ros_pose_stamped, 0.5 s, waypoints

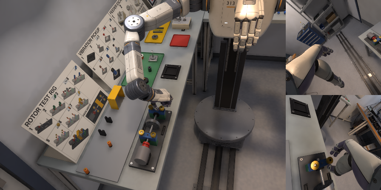R 537 -294 108, 1 1 -100, -73 68 0, 33, tips 14 23 124, 24 71 126, 6 71 125, -10 40 66, -21 39 59. L 508 -7 487, 0 0 -100, -100 0 0, 96, tips 15 12 123, 21 -106 124, 4 -106 125, -13 -107 122, -28 -104 102. Base. Camera 1190 -36 948, -61 -32 -73, -30 94 -16
right_pose: {position: {x: 0.5365, y: -0.2938, z: 0.1079}, orientation: {x: -0.399, y: 0.917, z: 0.002, w: 0.004}}
right_gripper: {position: 0.0326}
right_thumb: {thumb_x: 0.0144, thumb_y: 0.0233, thumb_z: 0.1238}
right_index: {index_x: 0.0239, index_y: 0.0706, index_z: 0.1255}
right_middle: {middle_x: 0.0062, middle_y: 0.0710, middle_z: 0.1252}
right_ring: {ring_x: -0.0099, ring_y: 0.0402, ring_z: 0.0658}
right_little: {little_x: -0.0214, little_y: 0.0393, little_z: 0.0595}
left_pose: {position: {x: 0.5081, y: -0.0071, z: 0.4873}, orientation: {x: -0.707, y: 0.707, z: 0.000, w: 0.000}}
left_gripper: {position: 0.0960}
left_thumb: {thumb_x: 0.0150, thumb_y: 0.0120, thumb_z: 0.1231}
left_index: {index_x: 0.0211, index_y: -0.1057, index_z: 0.1242}
left_middle: {middle_x: 0.0040, middle_y: -0.1062, middle_z: 0.1253}
left_ring: {ring_x: -0.0126, ring_y: -0.1069, ring_z: 0.1215}
left_little: {little_x: -0.0282, little_y: -0.1044, little_z: 0.1022}
base: {forward: 0.0000, left: 0.0000, turn_left: 0.000}

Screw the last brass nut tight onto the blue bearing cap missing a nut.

right_pose: {position: {x: 0.5358, y: -0.2939, z: 0.1011}, orientation: {x: -0.630, y: 0.777, z: 0.001, w: 0.001}}
right_gripper: {position: 0.0329}
right_thumb: {thumb_x: 0.0145, thumb_y: 0.0224, thumb_z: 0.1239}
right_index: {index_x: 0.0239, index_y: 0.0711, index_z: 0.1254}
right_ring: {ring_x: -0.0101, ring_y: 0.0400, ring_z: 0.0656}
right_little: {little_x: -0.0208, little_y: 0.0394, little_z: 0.0589}
left_pose: {position: {x: 0.5077, y: -0.0069, z: 0.4869}, orientation: {x: -0.707, y: 0.707, z: 0.000, w: 0.000}}
base: {forward: 0.0001, left: 0.0000, turn_left: 0.000}
